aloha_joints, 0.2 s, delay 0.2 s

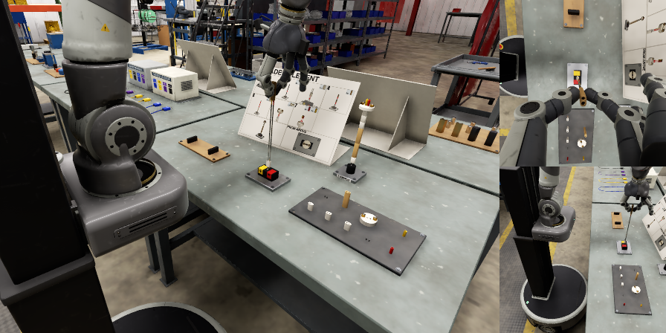R joints -3 1 -8 112 -5 78 -39, 511 37 294, 4 26 -96, 99 8 7, 4, tips 0 -16 175, 30 95 176, 0 11 178, -30 94 176. Torso joints 710. Camera -52 -535 504, 56 66 -50, 77 -64 2
[-0.050, 0.010, -0.139, 1.963, -0.084, 1.359, -0.688, 0.03, 0.000, -0.016, 0.175, 0.030, 0.095, 0.176, 0.000, 0.011, 0.178, -0.030, 0.094, 0.176, 0.710]

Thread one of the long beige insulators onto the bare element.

[-0.049, 0.016, -0.139, 1.975, -0.073, 1.336, -0.688, 0.00, 0.000, -0.012, 0.173, 0.030, 0.095, 0.176, 0.000, 0.003, 0.174, -0.030, 0.094, 0.176, 0.710]
